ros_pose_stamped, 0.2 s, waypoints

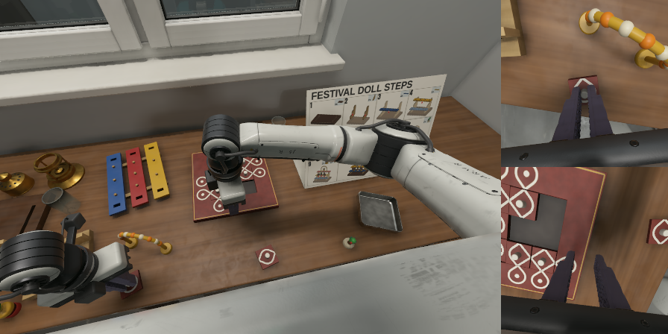R 386 -12 75, 1 0 -100, -100 -8 -1, 32. L 256 265 25, -1 0 -100, 31 -95 0, 11. Base. Head -11 54. Camera 141 -14 583, 57 -11 -81, -20 -98 0
right_pose: {position: {x: 0.3860, y: -0.0124, z: 0.0754}, orientation: {x: -0.735, y: 0.678, z: -0.003, w: 0.004}}
right_gripper: {position: 0.0322}
left_pose: {position: {x: 0.2558, y: 0.2653, z: 0.0254}, orientation: {x: -0.987, y: -0.158, z: 0.003, w: 0.001}}
left_gripper: {position: 0.0111}
base: {forward: 0.0000, left: 0.0000, turn_left: 0.000}
head: {pan: -0.198, tilt: 0.950}

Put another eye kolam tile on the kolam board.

right_pose: {position: {x: 0.3477, y: -0.0311, z: 0.0729}, orientation: {x: -0.750, y: 0.661, z: -0.002, w: -0.001}}
left_pose: {position: {x: 0.2557, y: 0.2656, z: 0.0254}, orientation: {x: -0.987, y: -0.158, z: 0.003, w: 0.002}}
left_gripper: {position: 0.0081}
